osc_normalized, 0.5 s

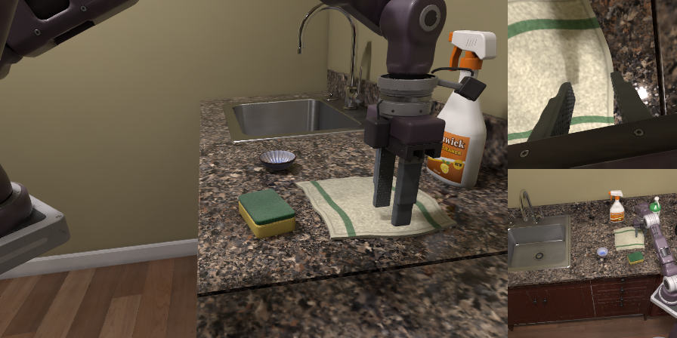R 521 -325 36, 0 0 -100, -71 -70 0, 45. Camera 56 -435 289, 73 57 -38, 60 -80 -5

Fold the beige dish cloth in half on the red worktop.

[0.004, 0.003, -0.049, 0.000, 0.000, 0.000, 0.18]
